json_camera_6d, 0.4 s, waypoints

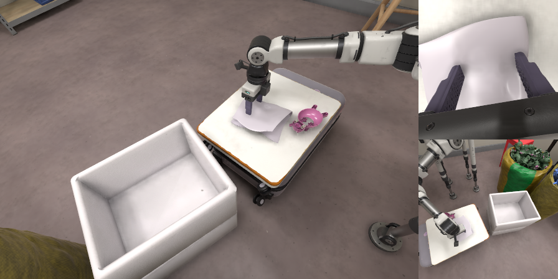R 168 -129 819, 9 58 81, 61 -68 42, 66. Camera 897, -11 -56 -82
{"arm": {"position": [0.168, -0.129, 0.819], "rotation": [-0.789, -0.454, 0.413, 0.607, -0.677, 0.415], "gripper": 0.066}}

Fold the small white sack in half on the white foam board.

{"arm": {"position": [0.164, -0.118, 0.824], "rotation": [-0.788, -0.450, 0.420, 0.608, -0.672, 0.422], "gripper": 0.066}}
